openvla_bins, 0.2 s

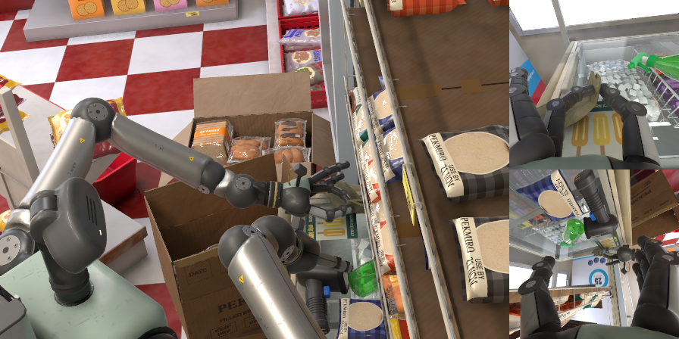R 101 167 1563, 32 24 92, -92 -15 36, 122, tips 0 -71 145, 23 69 147, 0 69 147, -23 69 147. L 204 74 1883, 99 11 4, -6 74 -67, 3, tips 0 15 147, 23 -94 136, 0 -5 143, -23 -99 132. Camera 2109, -11 -78 -61

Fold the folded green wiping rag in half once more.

128 128 128 128 128 128 246 128 128 128 128 128 128 128 128 128 128 128 128 128 137 117 132 121 124 0 128 128 128 128 128 128 128 128 128 128 128 128
